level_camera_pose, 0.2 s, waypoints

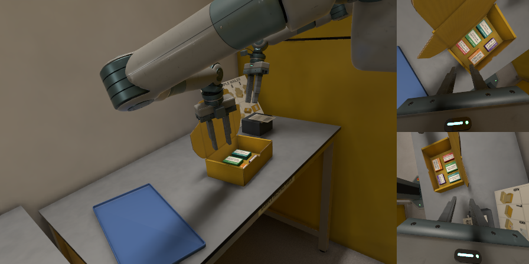R 196 378 1219, -24 93 -29, -44 16 88, 41. L 33 422 893, 8 99 15, 94 -12 33, 42. Base. Camera 584, -5 38 92, 99 12 0
R549595555476593471456516588041 L508605473508599515594488533042 B500500500

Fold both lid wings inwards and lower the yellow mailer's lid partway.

R544593555477588459430514570041 L497600468516596522599484497042
